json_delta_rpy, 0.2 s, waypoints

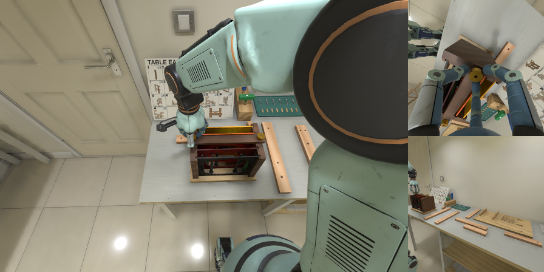R 366 269 231, -1 -1 -100, 100 4 -1, 31, tips 0 -24 146, 20 12 147, -20 12 146. Base. Camera 40 213 742, 54 3 -84, 5 -100 0

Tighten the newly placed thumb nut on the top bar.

{"arm": {"position": {"x": -0.8, "y": -0.2, "z": 0.0}, "rotation": {"roll": 0.0, "pitch": 0.0, "yaw": 15.0}, "thumb": {"thumb_x": 0.0, "thumb_y": -0.1, "thumb_z": 0.0}, "index": {"index_x": 0.1, "index_y": 0.0, "index_z": 0.0}, "middle": {"middle_x": -0.1, "middle_y": -0.6, "middle_z": -0.2}}, "base": {"forward": 0.0, "left": -0.1, "turn_left": 0.0}}
